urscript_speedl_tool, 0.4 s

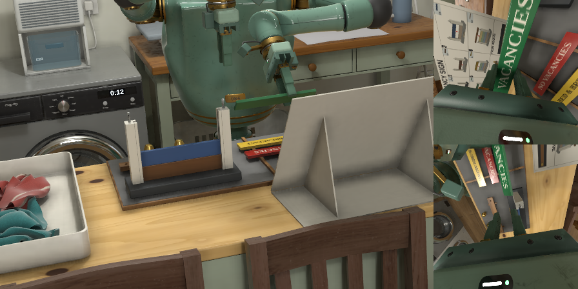R -8 404 1633, 0 100 0, 26 0 -97, 24. L 138 513 1663, 19 69 -70, -18 72 67, 35. Camera 1550, -2 35 94, 100 7 0

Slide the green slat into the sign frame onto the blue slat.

speedl(in_tool([0.000, 0.000, 0.000, 0.00, 0.00, 0.00]), a=5) # right
rq_move(200) # right
speedl(in_tool([0.044, -0.029, -0.040, 0.66, 0.00, 0.00]), a=5) # left
rq_move(255) # left
